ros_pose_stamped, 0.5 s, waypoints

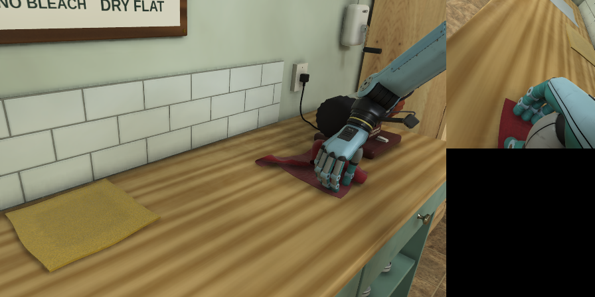R 428 -537 896, 1 1 -100, 80 60 1, 32, tips 15 24 124, 21 70 125, 4 70 126, -13 70 121, -28 73 109. Camera 710 195 1285, 0 -92 -39, -100 -2 3
pose: {position: {x: 0.4281, y: -0.5367, z: 0.8957}, orientation: {x: 0.446, y: 0.895, z: 0.007, w: 0.003}}
gripper: {position: 0.0316}
thumb: {thumb_x: 0.0150, thumb_y: 0.0235, thumb_z: 0.1242}
index: {index_x: 0.0213, index_y: 0.0699, index_z: 0.1251}
middle: {middle_x: 0.0041, middle_y: 0.0704, middle_z: 0.1255}
ring: {ring_x: -0.0125, ring_y: 0.0704, ring_z: 0.1214}
little: {little_x: -0.0279, little_y: 0.0728, little_z: 0.1092}

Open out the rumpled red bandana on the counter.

pose: {position: {x: 0.4771, y: -0.4745, z: 0.8946}, orientation: {x: 0.446, y: 0.895, z: 0.008, w: 0.004}}
gripper: {position: 0.0309}
thumb: {thumb_x: 0.0154, thumb_y: 0.0242, thumb_z: 0.1242}
index: {index_x: 0.0206, index_y: 0.0702, index_z: 0.1256}
middle: {middle_x: 0.0037, middle_y: 0.0703, middle_z: 0.1247}
ring: {ring_x: -0.0128, ring_y: 0.0705, ring_z: 0.1220}
little: {little_x: -0.0278, little_y: 0.0729, little_z: 0.1091}
